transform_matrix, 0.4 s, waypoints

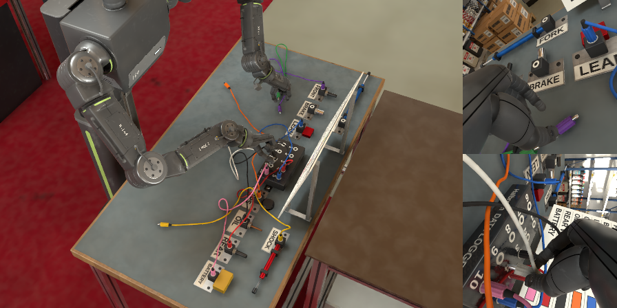R 518 56 82, 69 -15 -70, 21 98 0, 1, tips 12 29 105, 13 49 106, 5 37 56, -8 35 51, -18 34 46. L 423 338 52, 0 0 -100, -89 -46 0, 13, tips 13 -22 105, 13 -57 105, 5 -37 62, -9 -34 55, -17 -33 50. Base. Camera 900 -897 1381, -31 55 -78, 89 46 -3
right matrix: -0.689 0.208 0.694 0.518 0.145 0.978 -0.148 0.056 -0.710 -0.001 -0.704 0.082; gripper: 0.001; thumb: 0.012 0.029 0.105; index: 0.013 0.049 0.106; middle: 0.005 0.037 0.056; ring: -0.008 0.035 0.051; little: -0.018 0.034 0.046
left matrix: 0.465 -0.885 -0.003 0.423 -0.885 -0.465 0.004 0.338 -0.005 0.001 -1.000 0.052; gripper: 0.013; thumb: 0.013 -0.022 0.105; index: 0.013 -0.057 0.105; middle: 0.005 -0.037 0.062; ring: -0.009 -0.034 0.055; little: -0.017 -0.033 0.050
base: 0.000 0.000 0.000

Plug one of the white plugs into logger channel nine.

right matrix: -0.433 0.201 0.879 0.512 0.093 0.980 -0.178 0.060 -0.897 0.005 -0.443 0.082; gripper: 0.000; thumb: 0.013 0.038 0.102; index: 0.014 0.041 0.103; ring: -0.008 0.035 0.050; little: -0.018 0.034 0.045
left matrix: 0.454 -0.891 -0.002 0.423 -0.891 -0.454 0.003 0.337 -0.004 0.001 -1.000 0.052; thumb: 0.013 -0.020 0.104; index: 0.012 -0.057 0.105; ring: -0.009 -0.035 0.054; little: -0.018 -0.033 0.049
